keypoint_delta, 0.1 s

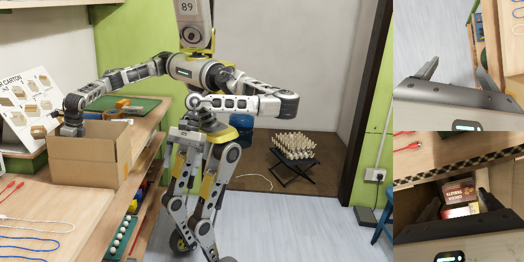R -485 570 1152, -21 98 2, 10 0 99, 92. L -44 495 898, -20 91 -37, -88 -1 47, 90. Base. Camera 675, 1 38 92, 100 -1 0

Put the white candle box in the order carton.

R500465500499501501500501501 B500500500
